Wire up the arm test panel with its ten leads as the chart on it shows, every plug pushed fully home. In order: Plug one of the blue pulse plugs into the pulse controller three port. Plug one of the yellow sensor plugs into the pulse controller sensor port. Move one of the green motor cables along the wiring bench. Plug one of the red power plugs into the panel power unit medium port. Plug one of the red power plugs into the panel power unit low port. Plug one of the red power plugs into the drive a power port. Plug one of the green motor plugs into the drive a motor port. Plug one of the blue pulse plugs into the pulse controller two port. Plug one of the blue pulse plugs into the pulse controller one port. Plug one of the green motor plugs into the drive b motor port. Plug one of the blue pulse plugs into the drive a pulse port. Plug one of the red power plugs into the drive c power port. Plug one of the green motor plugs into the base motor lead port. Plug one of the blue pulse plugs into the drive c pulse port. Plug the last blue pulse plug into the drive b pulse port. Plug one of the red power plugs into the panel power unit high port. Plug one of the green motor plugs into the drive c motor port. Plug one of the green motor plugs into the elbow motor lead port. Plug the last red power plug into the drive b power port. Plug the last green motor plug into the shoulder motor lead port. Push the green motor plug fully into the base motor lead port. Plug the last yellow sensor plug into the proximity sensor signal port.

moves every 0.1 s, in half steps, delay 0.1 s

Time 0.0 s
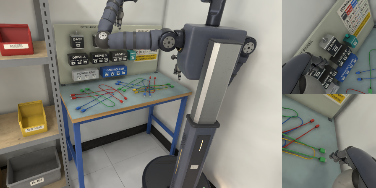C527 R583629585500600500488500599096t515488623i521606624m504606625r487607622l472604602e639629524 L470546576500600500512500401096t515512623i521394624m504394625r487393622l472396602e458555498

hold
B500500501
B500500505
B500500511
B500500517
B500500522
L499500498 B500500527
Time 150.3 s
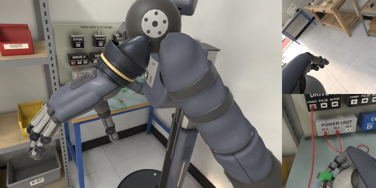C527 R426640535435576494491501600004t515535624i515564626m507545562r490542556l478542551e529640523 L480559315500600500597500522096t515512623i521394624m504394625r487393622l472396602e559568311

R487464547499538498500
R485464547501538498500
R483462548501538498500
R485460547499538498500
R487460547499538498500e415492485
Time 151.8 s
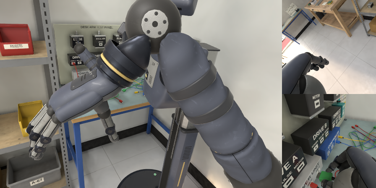C527 R413616580464579550582501558004t515535624i515564626m507545562r490542556l478542551e467625511 L480559315500600500597500522096t515512623i521394624m504394625r487393622l472396602e559568311

R489514530502510499500e480484495
R493508514
R496504509501502502500
R496502509501502502500
hold
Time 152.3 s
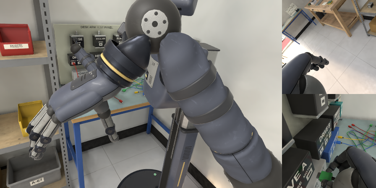C527 R411619586468579553586501552004t515535624i515564626m507545562r490542556l478542551e464622511 L480559314500600500597500522096t515512623i521394624m504394625r487393622l472396602e559568311

hold
hold
hold
hold
R498500501
hold
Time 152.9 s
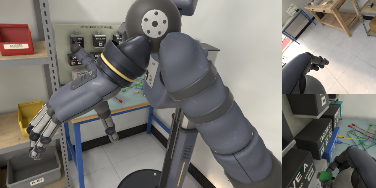C527 R410619587468578553586501552004t515535624i515564626m507545562r490542556l478542551e464622511 L480559314500600500597500522096t515512623i521394624m504394625r487393622l472396602e559568311

hold
hold
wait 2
R498500499506504500500
R493498498511510501500
R491498498513510503500
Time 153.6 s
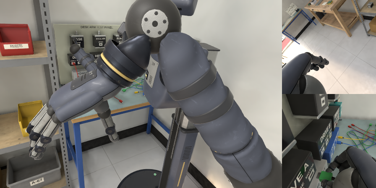C527 R410619587469576557587499549004t515535624i515564626m507545562r490542556l478542551e463622511 L480559315500600500597500522096t515512623i521394624m504394625r487393622l472396602e559568311

R490498501513510503500
R491500506
R493500512
R493502514
R493500512
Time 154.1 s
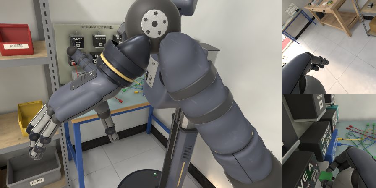C527 R407619589471572563589497545004t515535624i515564626m507545562r490542556l478542551e462620512 L480559315500600500597500522096t515512623i521394624m504394625r487393622l472396602e559568311

R496500507
hold
hold
hold
hold
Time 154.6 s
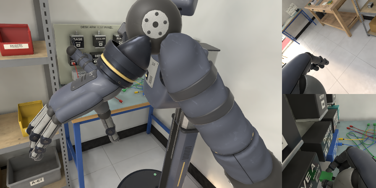C527 R407619589471572563589497545004t514536624i515565626m507545562r490542556l478542551e462620513 L480559314500600500597500522096t515512623i521394624m504394625r487393622l472396602e559568311

hold
R493502506500502500500
R490502511500506500500
R487502514500506500500
R487502514500504500500t508538479
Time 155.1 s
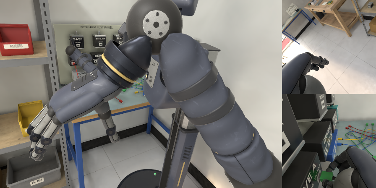C527 R406619590473572564591497541003t512537623i515566626m507545562r490542556l478542551e460618514 L480559314500600500597500522096t515512623i521394624m504394625r487393622l472396602e559568311

R488502516
R487504520500500500500t510535481i510452474
R486504518500504500500
R487504514500508500500
R487504514502512501500t509536480i510452475
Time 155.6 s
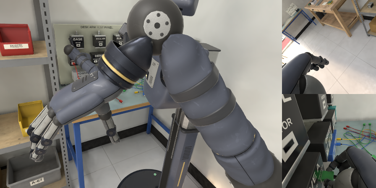C527 R405618591477573565593497537002t511539623i514568627m507545562r490542556l478542551e457614515 L481559314500600500597500522096t515512623i521394624m504394625r487393622l472396602e559568311

R489504513502512501500
hold
R491504515500500500500t511533482i511450474
R493504514
hold
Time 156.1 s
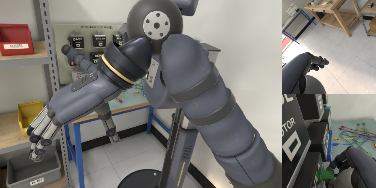C527 R404618591481572566595497531001t509541622i514569627m507545562r490542556l478542551e455612515 L481559314500600500597500522096t515512623i521394624m504394625r487393622l472396602e559568311

R495504512t509525488i508460483
R499504502t503509497i502485497
R503506495t500499500i500501500e502506485
R503506495t500499500i500503500e500504485
R502502493t500498499i500504499
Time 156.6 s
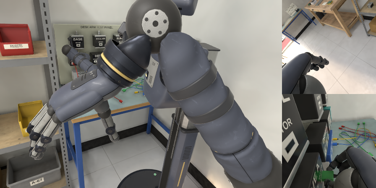C527 R405619591480572567595497531005t510538623i514571627m507545562r490542556l478542551e456613513 L480559315500600500597500522096t515512623i521394624m504394625r487393622l472396602e558568311

R514490482500490500500t499497499i500504499
R526474466500480500500t502486501i500506499m500499505r500500503l500498504
R538468449500472500500t503486502i500502499m500498507r500499504l500499503
R543470435500466500500t504489502i500497500m499499508r500498507l501498506
R541486425500464500500t503495501i501495500m499500506r500499504l500500503
